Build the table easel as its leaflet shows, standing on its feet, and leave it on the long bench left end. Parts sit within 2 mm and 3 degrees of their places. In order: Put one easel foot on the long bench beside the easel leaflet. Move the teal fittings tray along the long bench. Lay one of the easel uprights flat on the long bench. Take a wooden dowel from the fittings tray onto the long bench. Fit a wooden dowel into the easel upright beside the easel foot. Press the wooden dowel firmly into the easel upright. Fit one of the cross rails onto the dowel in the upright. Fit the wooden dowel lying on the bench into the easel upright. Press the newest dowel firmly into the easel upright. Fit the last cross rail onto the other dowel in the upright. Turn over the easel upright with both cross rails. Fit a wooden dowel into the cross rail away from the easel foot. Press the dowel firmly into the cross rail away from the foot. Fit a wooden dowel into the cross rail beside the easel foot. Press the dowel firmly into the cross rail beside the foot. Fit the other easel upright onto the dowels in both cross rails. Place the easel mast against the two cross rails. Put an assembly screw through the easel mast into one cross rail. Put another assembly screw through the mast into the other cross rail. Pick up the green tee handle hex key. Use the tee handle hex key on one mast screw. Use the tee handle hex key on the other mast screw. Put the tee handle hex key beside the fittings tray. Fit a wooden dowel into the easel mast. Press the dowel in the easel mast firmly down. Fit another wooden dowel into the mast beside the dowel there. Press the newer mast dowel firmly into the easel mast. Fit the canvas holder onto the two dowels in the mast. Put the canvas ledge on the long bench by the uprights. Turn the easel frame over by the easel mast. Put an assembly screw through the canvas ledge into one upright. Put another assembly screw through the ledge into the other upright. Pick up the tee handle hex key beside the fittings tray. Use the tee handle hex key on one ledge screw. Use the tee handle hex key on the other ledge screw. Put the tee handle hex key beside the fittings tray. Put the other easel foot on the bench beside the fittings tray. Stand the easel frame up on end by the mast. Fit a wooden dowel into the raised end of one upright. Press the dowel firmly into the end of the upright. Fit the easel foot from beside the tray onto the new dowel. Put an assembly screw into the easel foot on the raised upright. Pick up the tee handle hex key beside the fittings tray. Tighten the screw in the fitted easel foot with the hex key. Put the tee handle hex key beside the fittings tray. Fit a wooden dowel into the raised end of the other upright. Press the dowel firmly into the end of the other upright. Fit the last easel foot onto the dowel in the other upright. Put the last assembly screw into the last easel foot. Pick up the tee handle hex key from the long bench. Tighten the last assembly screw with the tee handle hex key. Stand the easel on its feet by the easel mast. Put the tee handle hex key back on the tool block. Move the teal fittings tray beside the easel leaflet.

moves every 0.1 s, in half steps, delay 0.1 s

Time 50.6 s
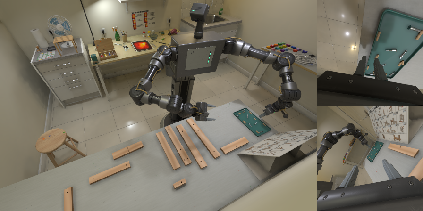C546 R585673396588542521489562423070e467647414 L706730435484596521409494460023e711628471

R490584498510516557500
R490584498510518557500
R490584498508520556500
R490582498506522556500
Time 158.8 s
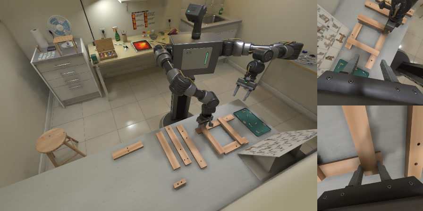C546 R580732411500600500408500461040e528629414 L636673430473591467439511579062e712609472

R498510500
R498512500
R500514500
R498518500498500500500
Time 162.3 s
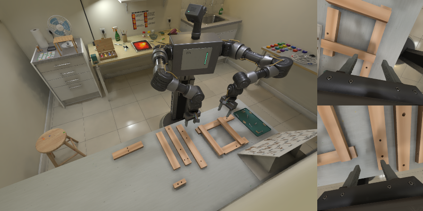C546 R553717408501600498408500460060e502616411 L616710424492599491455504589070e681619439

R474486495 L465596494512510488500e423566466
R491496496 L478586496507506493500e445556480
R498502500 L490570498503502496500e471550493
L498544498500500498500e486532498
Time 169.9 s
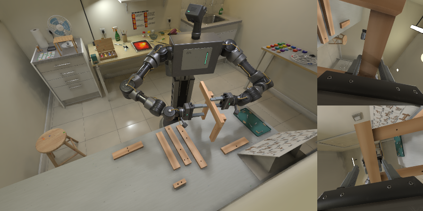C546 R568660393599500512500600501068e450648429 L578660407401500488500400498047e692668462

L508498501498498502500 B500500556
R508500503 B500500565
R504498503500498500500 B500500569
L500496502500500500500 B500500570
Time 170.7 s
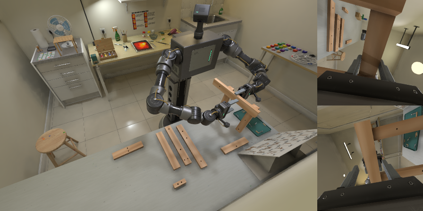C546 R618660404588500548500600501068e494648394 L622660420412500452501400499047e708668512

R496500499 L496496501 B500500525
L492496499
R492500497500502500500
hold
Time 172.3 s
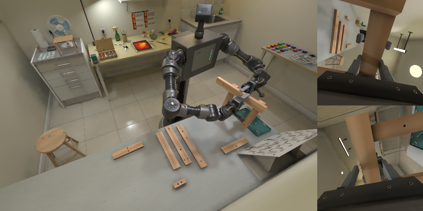C546 R639660416584501555499600501068e516650388 L630660425416500445501400499047e709668524

hold
R500498502
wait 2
R500500502500500500460
R500500502500500500460
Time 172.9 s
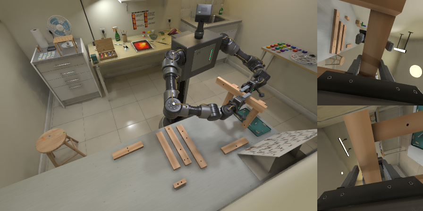C546 R640660416584501554499600501068e516650388 L630660425416500445501400499047e709668524

R500500502500500500460
R498498500500500500460
R498500500500500500460
R498500500500500500490
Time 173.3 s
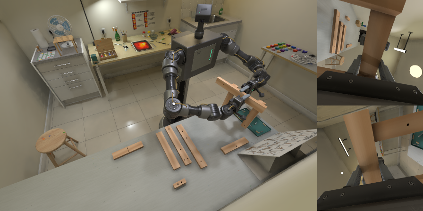C546 R640660416584501554499600501047e516651388 L630660425416500445501400499047e709668524

R500500502500500500490
R500500502500500500490
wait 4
L500498502500500500523
hold
hold
hold
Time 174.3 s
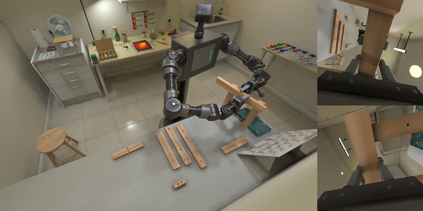C546 R640661417584501554498600501047e516651389 L630660425416500446501400499061e709668524

hold
hold
L503502505
L512500510
R500502502499502504500 L531498522
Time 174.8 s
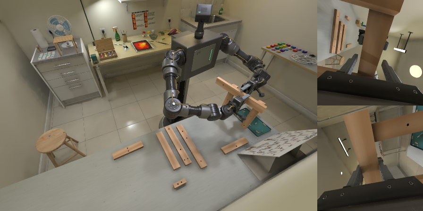C546 R640661417584501554498600500047e516650388 L630660426416500446501400499070e709668524

R502512502496502509500 L551498533
R503528505491502517500 L556482538498500500500
R507542507486502524500 L545454530498500498500
R509550508483504529500 L514446523490504486500
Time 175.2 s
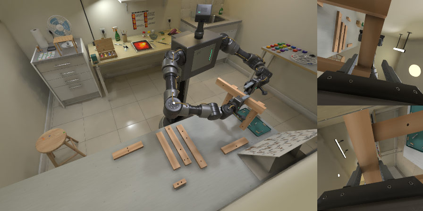C546 R640664417584508553492600497047e517648388 L639659431416500445501400499070e712666532

R507554505482504531500 L480460523477510468500
R504556503484504534500e528458493 L453484524466514451500
R502556502484504534500e534458494 L442498526460516442500
R503554505482504533500 L438506530456516437500
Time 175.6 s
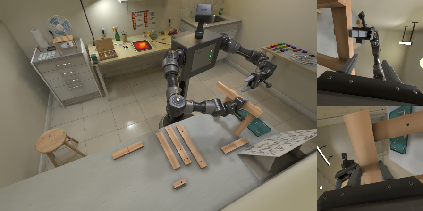C546 R642676418580536547468593483047e523639386 L636651436414512450477404516070e716654530

R505554505482504535500 L438508530455518435500
R505554505482502535500 L438508528455518435500
R504554503482502533500 L441508524455518435500
R502556502482504533500 L441506524455516435500
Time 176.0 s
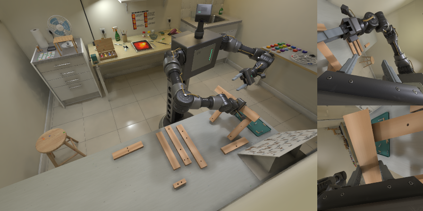C546 R643686419572557540450582473047e531634386 L625653441418531453447427544070e717647524

R499556504483504536500 L441506524455516435500
R499552506483504536500 L445512523458516440500
R499552506483504536500 L452522520463514445500e471440424
R499550504482504535500 L465544514471510456500
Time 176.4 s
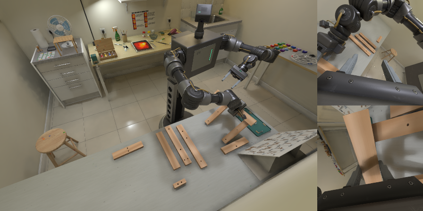C546 R643699419555579529430562465047e548628389 L612655446432552448431478568070e712633506

R498550502483504536500e584470531 L476570510481508470500
R498550500483504536500e587476538 L487596506491506484500
R500550502483504538500 L497614504
R501548504483504538500 L502622502
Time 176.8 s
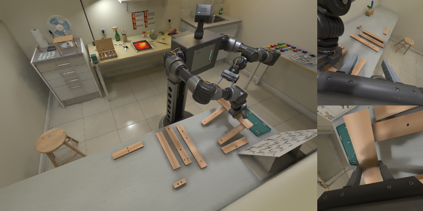C546 R643710419535592517417539461047e564624396 L608670447440557445432500573070e708645502

R501546504483504536500 L500624502
R499544504484504534500 L497626504
R495544503486502532500 L497624504498498500500
R496548501489502528500 L497614504
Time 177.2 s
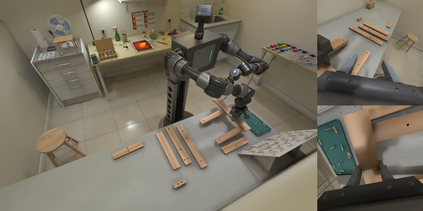C546 R643720420513599505409514460047e581626408 L608695447440557445432499574070e704671515

R498554502492502521500 L498598502e473572562
R500554502494502513500 L498570500500500500500
R498548500 L498538498
R498536500 L498516500
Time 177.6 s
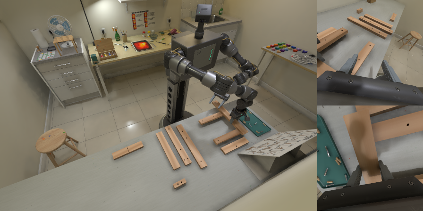C546 R643730420501600500408501461047e588631415 L608711447440557444432500573070e700681523

R498522500
R499510504
R499502504
hold
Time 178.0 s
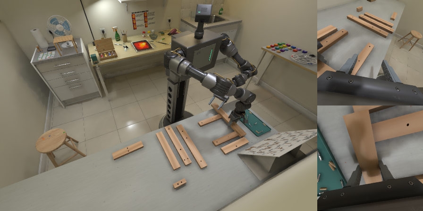C546 R643736420500600500408500461047e590635417 L607714447440557444432500573070e699682524

hold
hold
hold
R500500502500500500521 L500498500500500500460
L500498500500500500460
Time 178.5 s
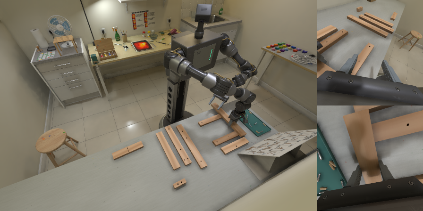C546 R643736420500600500408500461053e590635417 L607713447440557444432500573070e699682524

R500500500 L500498500500500500460
L500500500
hold
hold
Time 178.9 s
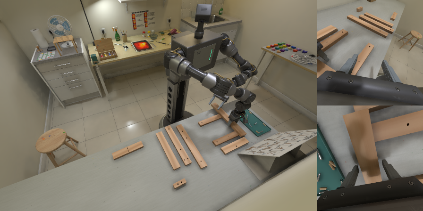C546 R643736420500600500408500461068e590636417 L607713447440557444432500573068e699682524

L500500500500500500460
L500500500500500500461
hold
hold
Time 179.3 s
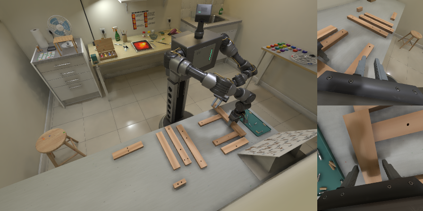C546 R643736420500600500408500461068e590636417 L607713447440557444432500573017e700682524

hold
hold
R498494500 L502500498504496503500
R498482500 L511500494511490506500
R494466499502498498500 L522504488522476512500
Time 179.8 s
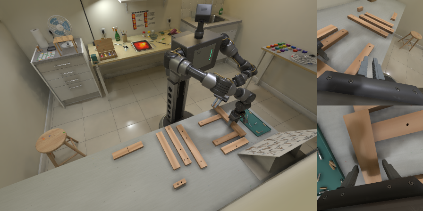C546 R643735420500600500408500461068e590635417 L608714447440557444431498572014e700682524

R486450498503496496500 L536506480537462521500
R463448489506490489500 L547510474548450527500
R436460481512480480500 L554510469552442530500
R410472470517472471500 L555510467551436531500
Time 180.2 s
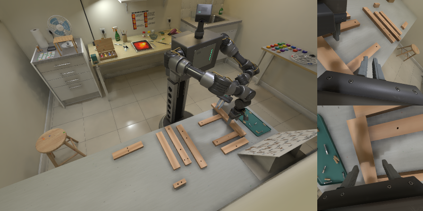C546 R639726419505600502410505457068e584629411 L616715443446563444417470547014e701679522

R394478467520468467500 L551510466551436531500
R386480467521468463500e308496413 L553510467549432531500e502484478
R383480471521466463500 L554512469547430531500e502480476
R383482471521466463500 L556512471543430532500e502480478
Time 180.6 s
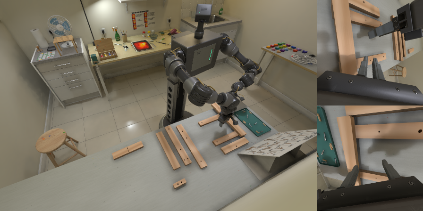C546 R615721412527594520428534440068e543626388 L628718436458573446420442486014e702674516

R383484471521466463500 L558510472541428532500
R383484471521466463500 L558508472539426529500
R383482473521466463500 L556510469537426529500
R383480475521468463500 L554510469536424529500
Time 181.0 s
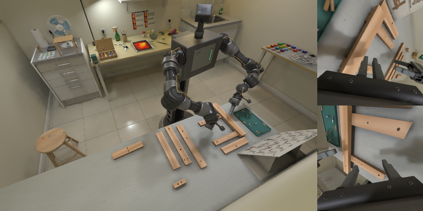C546 R592717406542581541455558432068e508629386 L639720430468579448453439436014e702671512

R385480475521468463500 L554510469532424528500
R390478476518468465500 L557508467530422528500
R401480476518470469500 L556510469528420527500
R424482480512478476500 L556508469526418525500
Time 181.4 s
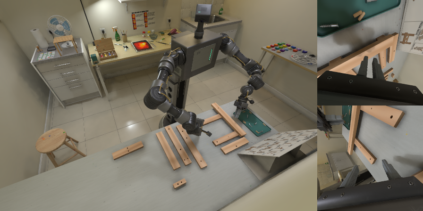C546 R570713401549563560486574434068e490630390 L650721424479585451506451413014e700669507

R454490486508486487500 L558510470522418524500
R479494494505492495500 L561510468520418524500
L558510470516418523500e493480472
L560508470514416523500e493476470
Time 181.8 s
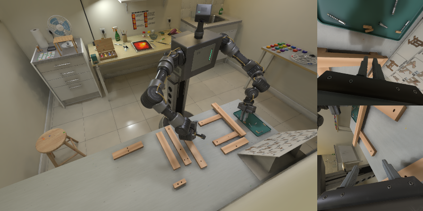C546 R564712399549557566495577436068e489629390 L662724418491589455560469426014e698667501

L560506472512414522500e489484472
L558508474510414522500e483494473
L556506471507414519500
L554508469505414517500
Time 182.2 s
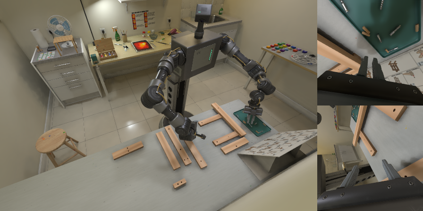C546 R564712399549557566495577437068e489629390 L672725413501591459592483465014e696665497

L554508469501414516500
L552510471500416514500
R500500500 L547510474498424514500
L540520479496438509500
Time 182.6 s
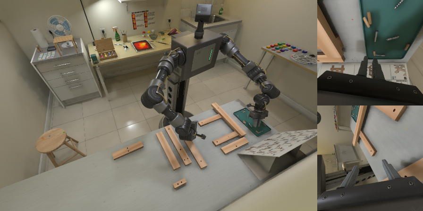C546 R564712399549558566495577436068e489629390 L683727407513593464598495522014e691665491

L529536485497456506500
L518542493497474504500
L509536497498488502500
L502524500
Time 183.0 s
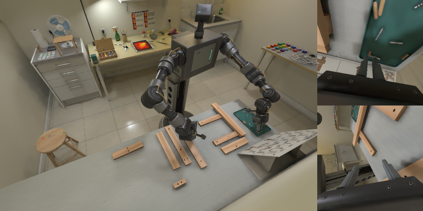C546 R564712399549557566495577436068e489629390 L688733404518593467588500548014e686667488

hold
hold
hold
hold
L498504502
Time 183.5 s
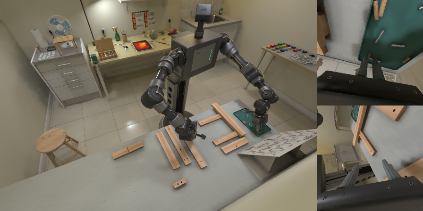C546 R564712399549557566495577437068e489629390 L688735404518593467588500548014e686668489

L496510501
L493516503
L494518501
L496516501
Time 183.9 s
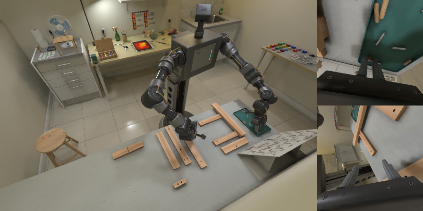C546 R564712399549557566495577437068e489629390 L687738404518593467588500548014e686669489

L498512500
hold
hold
L500502500502500500500
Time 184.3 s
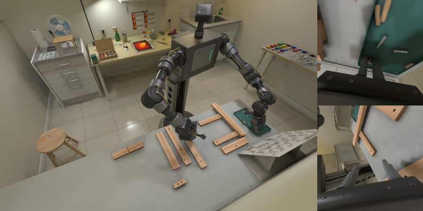C546 R564712399549557566495577436068e489629390 L687740404518593467588500548014e685670489

hold
L500502500500500500486
hold
hold
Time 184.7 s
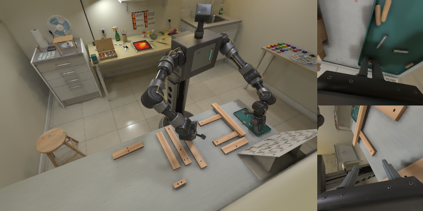C546 R564712399549557566495577436068e489629390 L686740404518593467588500548007e685670489

hold
L502496500
L502484500
L502462500
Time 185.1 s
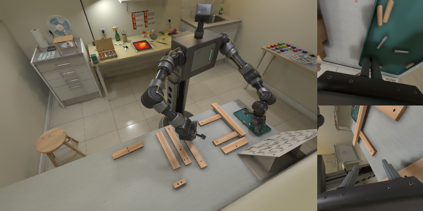C546 R564712399549557566495577437068e489629390 L687739404518593467588500548006e685670489

L500438502
L496418501500504500500e515462486
Re502494498 L489408502502510498500e515450482
L477418502501528496500e524444490
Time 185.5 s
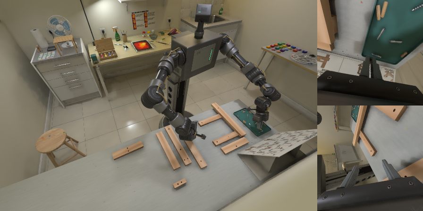C546 R564712399549557566495577436068e489629390 L686724404518592466589499545006e688663487

L454448506501554492500e534444502
L439478513500574488500e542444514
L430494518499584486500e537460519
L426498517495586483500e529480521
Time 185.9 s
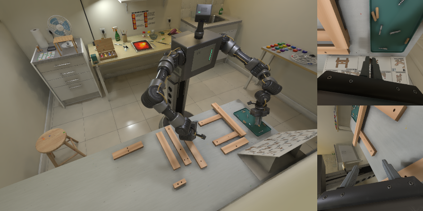C546 R564712399549557566495577437068e489629390 L677717406511591461599493511006e693655488

L424498517491586480500
L424498517487586479500
L424498517486586477500e512518522
L424500517482584474500
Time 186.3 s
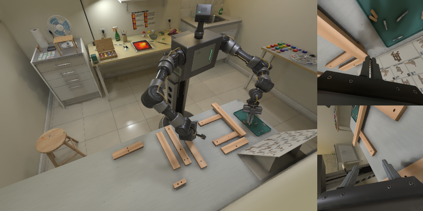C546 R564712399549557566495577437068e489629390 L660717409496587452582475449006e698654493

L427498513480582474500
L427498511478580474500
L428500514475578471500
L428500516471578468500
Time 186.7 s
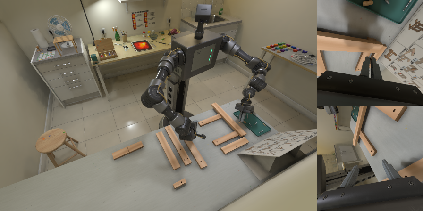C546 R564712399549557566495577437068e489629390 L647716411485583446544457422006e699656495

L430500516469576468500
L428496516467574468500
L424494515464574465500
L424494515462572465500e497510504
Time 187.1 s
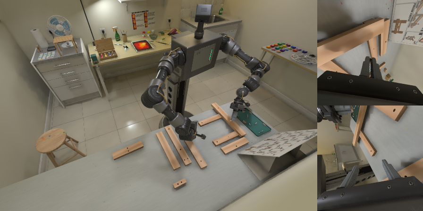C546 R564712399549557566495577437068e489629390 L633716414473575440490436424006e699659497

L426496517458570464500e497512506
L428496518456568464500
L428496518454564461500
L426496517450562461500
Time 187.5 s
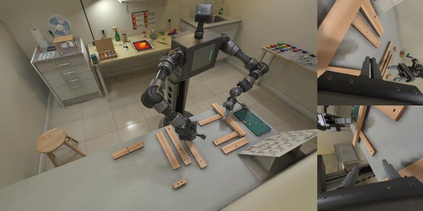C546 R564712399549557566495577436068e489629390 L617715418460564435439428467006e698663498

L426496517448560460500
L426496517446558460500
L426496517444556460500
L428496518442554459500
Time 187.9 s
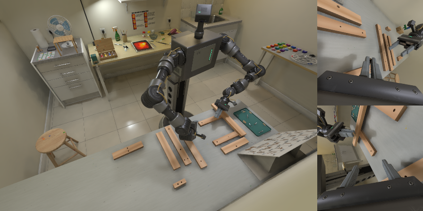C546 R564712399549557566495577437068e489629390 L602715421449553432418446519006e694669498

L428494518440550459500e475524491
L432498516442546459500e472526489
L441506514447538464500e471530493
L453528512458528472500e471538503
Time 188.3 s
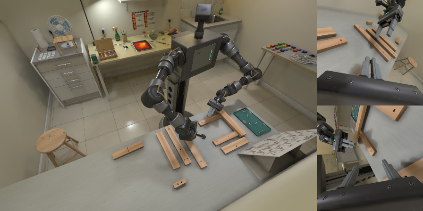C546 R564712399549557566495577436068e489629390 L590714424441543431420480556006e690672496

L472560509473518483500
L487574506483510491500
L495564503
L500544502
